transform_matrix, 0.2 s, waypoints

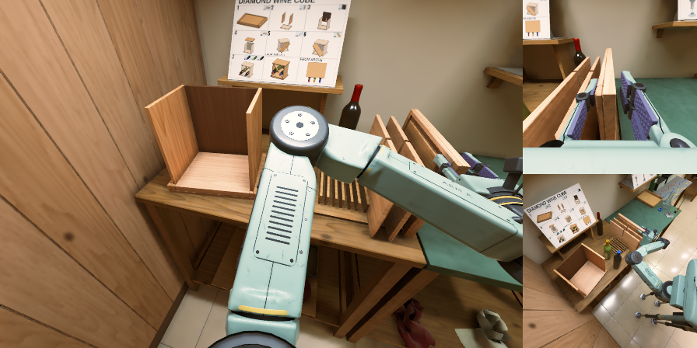R 555 -482 247, 93 -37 -6, -38 -93 -2, 35. Base. Camera 241 -10 508, 78 -9 -63, -11 -99 0
matrix: 0.051 -0.376 0.925 0.555 -0.043 -0.926 -0.375 -0.482 0.998 -0.020 -0.063 0.247; gripper: 0.035
base: 0.000 0.000 0.000

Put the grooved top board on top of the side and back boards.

matrix: -0.041 -0.375 0.926 0.571 -0.006 -0.927 -0.375 -0.488 0.999 -0.021 0.036 0.200
